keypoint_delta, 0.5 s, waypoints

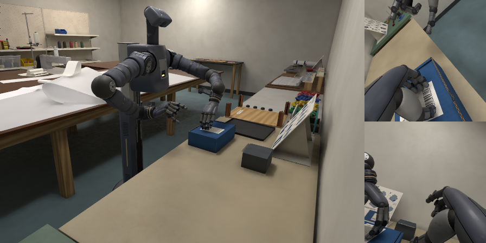R 7 370 1131, 90 42 -12, 35 -87 -35, 57, tips 15 -3 125, 15 96 125, 6 44 74, -10 40 66, -21 39 59. L 146 456 1220, 1 100 -1, 52 1 86, 39, tips 15 -20 124, 21 -74 125, 4 -74 125, -13 -75 122, -27 -77 109. Base. Camera 1347, 1 34 94, 100 -3 0

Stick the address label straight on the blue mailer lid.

R501501499502496499499504502t500500500i500500500m500500500r500500499l500500500 L501489500501500505496501497t500500500i500500500m500499501r500500500l500500500 B500500500
